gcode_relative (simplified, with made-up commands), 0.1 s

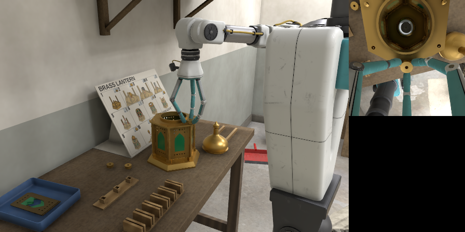R 439 -244 177, 0 0 -100, -59 -81 0, 23, tips 0 -19 200, 14 8 200, -15 9 200. Base. Camera -82 499 511, 59 -74 -33, -79 -62 -1

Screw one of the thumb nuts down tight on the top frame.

G91 G1 X-0.4 Y0.5 Z0.1 A0.0 B0.0 C-12.6 S4.8
M100 (thumb) 0.0 4.2 -1.0
M100 (index) -5.2 -3.2 -1.7
M100 (middle) 5.6 -3.1 -2.0
